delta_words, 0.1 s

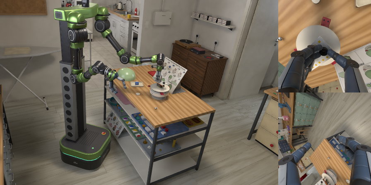R -76 766 1480, 56 78 -29, -75 62 22, 72, tips 0 -45 145, 12 44 147, -12 44 147. L 270 907 2058, -2 100 -7, 20 7 98, 14, tips 0 15 144, 12 -14 146, -12 -17 147. Base. Camera 1093, 4 47 88, 100 -9 0

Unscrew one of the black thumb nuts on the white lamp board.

R right 0 open 1t500500500i500500500m500500500 L right 2 near 1 cw 10 open 3t500502500i500498500m500498500 B500500500
